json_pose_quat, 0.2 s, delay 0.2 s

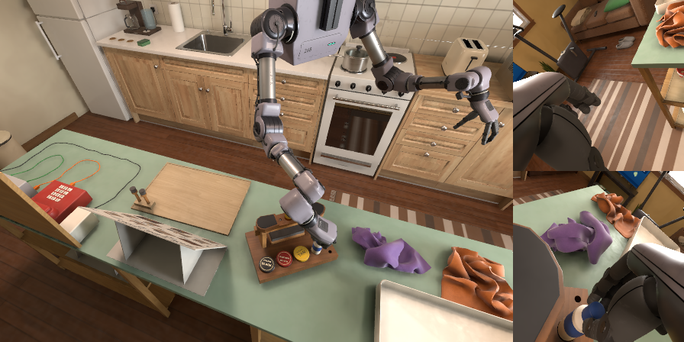R 584 -352 118, -1 2 -100, 70 71 1, 14, tips 15 29 124, 21 59 126, 5 58 125, -12 43 56, -28 40 51. L 592 425 256, 0 0 -100, -100 0 0, 96, tips 15 12 123, 26 -105 124, 5 -106 125, -16 -106 122, -40 -102 103. Base. Camera 830 -750 892, -60 35 -72, 52 85 -1
{"right": {"position": [0.584, -0.352, 0.118], "rotation": [0.008, -0.381, -0.924, -0.007], "gripper": 0.014, "thumb": [0.015, 0.029, 0.124], "index": [0.021, 0.059, 0.126], "middle": [0.005, 0.058, 0.125], "ring": [-0.012, 0.043, 0.056], "little": [-0.028, 0.040, 0.051]}, "left": {"position": [0.592, 0.425, 0.256], "rotation": [0.000, 0.707, -0.707, 0.001], "gripper": 0.096, "thumb": [0.015, 0.012, 0.123], "index": [0.026, -0.105, 0.124], "middle": [0.005, -0.106, 0.125], "ring": [-0.016, -0.106, 0.122], "little": [-0.040, -0.102, 0.103]}, "base": [0.000, 0.000, 0.000]}

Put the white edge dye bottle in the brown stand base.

{"right": {"position": [0.584, -0.352, 0.108], "gripper": 0.000, "thumb": [0.017, 0.046, 0.119], "index": [0.020, 0.046, 0.121], "middle": [0.005, 0.053, 0.123], "ring": [-0.012, 0.042, 0.057], "little": [-0.027, 0.039, 0.051]}}
